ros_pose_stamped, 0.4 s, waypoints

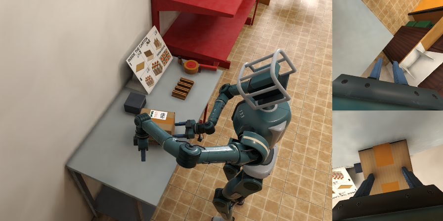R 466 33 946, 92 20 -34, -21 98 0, 77. L 511 365 1131, -13 38 -92, -43 81 39, 29. Base. Camera 102 1014 2432, 25 -58 -78, -92 -38 -1
right_pose: {position: {x: 0.4662, y: 0.0330, z: 0.9457}, orientation: {x: -0.087, y: 0.815, z: 0.061, w: 0.570}}
right_gripper: {position: 0.0766}
left_pose: {position: {x: 0.5106, y: 0.3648, z: 1.1312}, orientation: {x: 0.231, y: -0.952, z: -0.201, w: 0.018}}
left_gripper: {position: 0.0293}
base: {forward: 0.0000, left: 0.0000, turn_left: 0.000}

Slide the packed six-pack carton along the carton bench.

right_pose: {position: {x: 0.4987, y: 0.0385, z: 0.9457}, orientation: {x: -0.075, y: 0.815, z: 0.052, w: 0.572}}
left_pose: {position: {x: 0.5147, y: 0.4441, z: 1.1309}, orientation: {x: 0.111, y: -0.964, z: -0.239, w: 0.017}}
left_gripper: {position: 0.0323}
base: {forward: 0.0001, left: 0.0001, turn_left: 0.000}
